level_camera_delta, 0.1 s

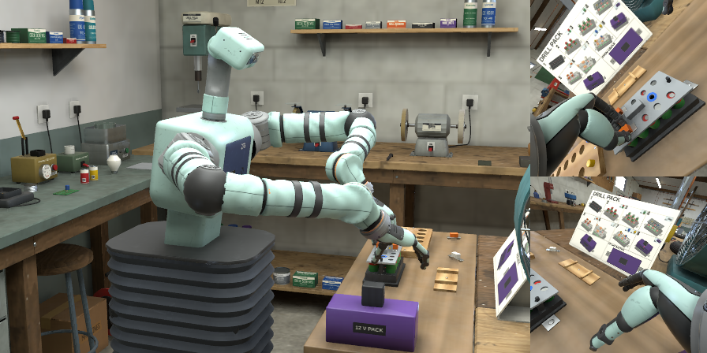R 282 444 1406, 7 86 50, 99 0 -14, 81, tips 13 -10 103, 18 89 104, 3 90 105. L 282 470 1645, -2 100 1, -97 -2 24, 8, tips 12 -27 104, 16 -47 105, 3 -48 106. Base. Camera 542, 0 18 98, 100 0 0

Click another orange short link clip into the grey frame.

R500500500 L500501500500500500502t500502500i497498500m500498500 B500500500
